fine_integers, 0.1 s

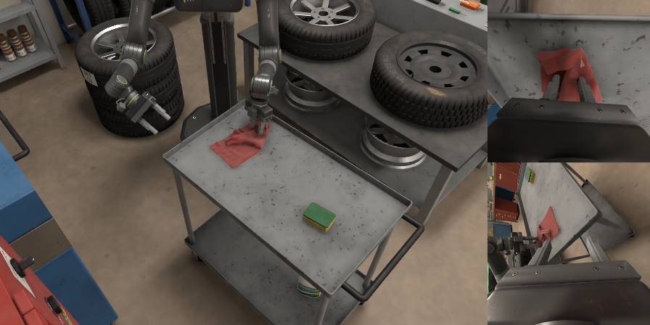R 642 -138 901, 29 73 -62, 26 -68 -68, 70. L 556 220 806, 10 -10 -99, 71 71 1, 36. Camera 1772 280 2001, -65 -6 -76, -6 100 -3
64182,-13808,90083,-22747,-1595,-4818,7008,55569,21954,80617,11530,27772,-747,3641

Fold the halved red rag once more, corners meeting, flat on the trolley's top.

64207,-13791,90085,-22742,-1592,-4816,7008,55261,21548,80627,11533,27791,-764,3191
